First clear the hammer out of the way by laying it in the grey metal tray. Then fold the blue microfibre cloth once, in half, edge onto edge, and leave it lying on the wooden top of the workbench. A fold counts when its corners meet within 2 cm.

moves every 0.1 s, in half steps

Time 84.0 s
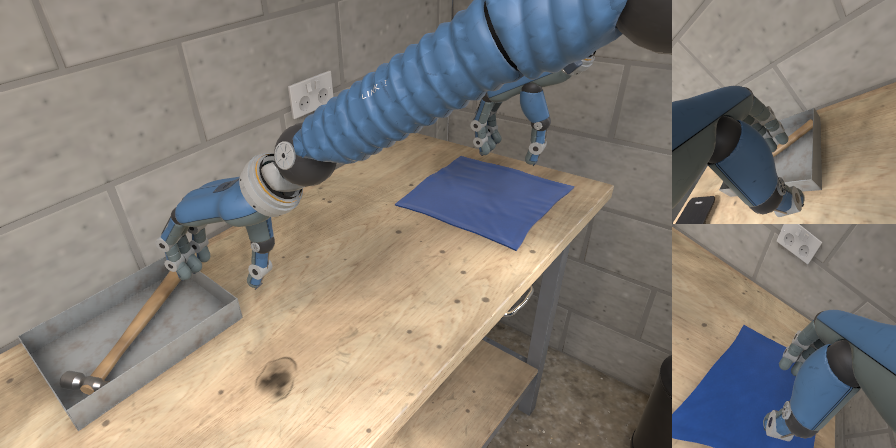C534 R587628503500600499427501568081t527520698i537625700m507628700r478628694e676492421 L442630416480598506590521462081t527480698i537372700m507373700r478373694e567519345

R554524631501498504500t500501500i500498500m500499500r500497500 L630502581497512492500t500498500e549496533
R553524629501498504500t500509499i500491499m500495499 L629504583497510492500t500498500i500503500e549500533
R552528631t500503500i500499500m500498500 L629502583496510490500t500501500e547504535
R550532629501498504500t500509499i500496500m500497500 L630504584496510490500t500495499i500503499m500501499
R544546615t500499500i500504500m500500501 L629502583496512490500t500497500i500500499m500501500
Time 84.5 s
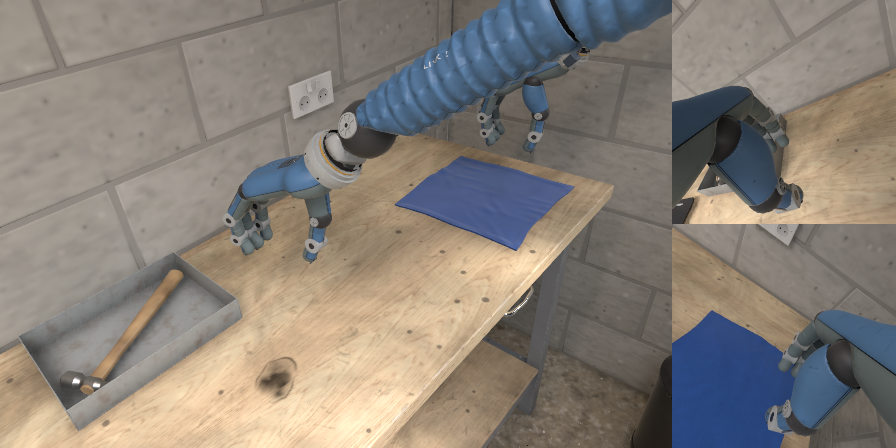C534 R596634528499600497426501567067t527529698i537620699m507624699r478625694e686502444 L467630432484599506588517455072t527475698i537378699m507376699r478375694e581515352

R535562590i500503500 L629502583498512490500t500496500i500502500m500501500
R524570556503500503500 L627504581498512490500t500499500i500499500
R513562527 L626504580498512490500
R504542507 L626502580497512492500t500501500m500499500
L627502581497512492500
